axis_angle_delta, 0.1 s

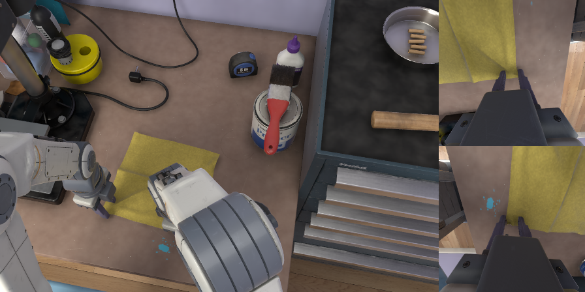R 528 36 15, -1 0 -100, 100 -8 -1, 27. L 545 214 15, 0 -1 -100, -100 8 0, 27. Camera 294 -100 924, 44 10 -89, 19 -98 -1

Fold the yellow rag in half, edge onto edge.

right position: 0.0 0.0 -0.2
left position: 0.0 0.0 -0.2
